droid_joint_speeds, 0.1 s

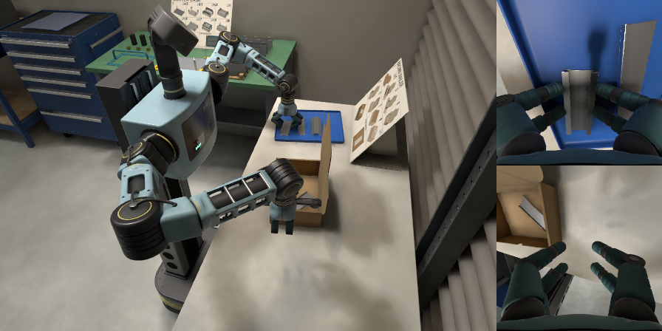R joints 118 59 -112 110 -64 78 -54, 434 -191 978, -5 26 -97, 18 -95 -26, 36, tips 18 -26 131, 19 26 131, -19 26 131, -19 -26 131. L joints 73 108 -99 120 -98 66 16, 288 471 799, 0 0 -100, 100 6 0, 34, tips 19 25 111, 19 -25 111, -19 -25 111, -19 25 111. Torso joints 646. Base. Camera 559 -737 1687, -27 69 -67, 95 32 -6

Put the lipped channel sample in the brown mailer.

[0.00, 0.02, 0.00, 0.02, 0.00, 0.00, 0.00, 0.68, 0.000, 0.000, 0.000, 0.000, 0.000, 0.000, 0.000, 0.000, 0.000, 0.000, 0.000, 0.000, 0.09, 0.16, 0.25, 0.16, 0.14, 0.31, -0.08, 0.83, 0.000, -0.009, -0.005, 0.000, 0.000, 0.000, 0.000, 0.000, 0.000, 0.000, 0.000, 0.000, 0.001, 0.000, 0.000, 0.00]
